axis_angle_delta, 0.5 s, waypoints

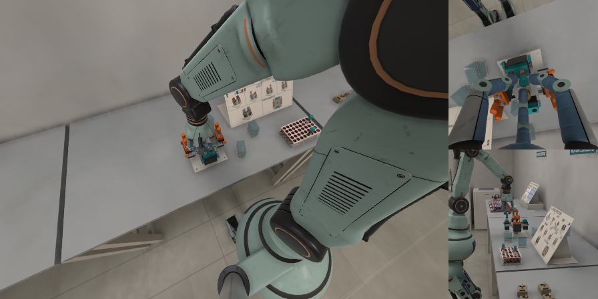R 329 131 184, 0 1 -100, 73 69 1, 22, tips 0 -19 146, 17 9 146, -16 9 146. Base. Camera 32 182 665, 45 -21 -87, -42 -91 0

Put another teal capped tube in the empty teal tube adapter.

position: -1.4 -8.3 3.8; rotation: -0.03 -0.17 -0.98 4.4; gripper: 2.8; thumb: 0.0 -0.2 0.1; index: 0.2 0.1 0.0; middle: -0.2 0.2 0.0
base: 0.0 0.0 0.0
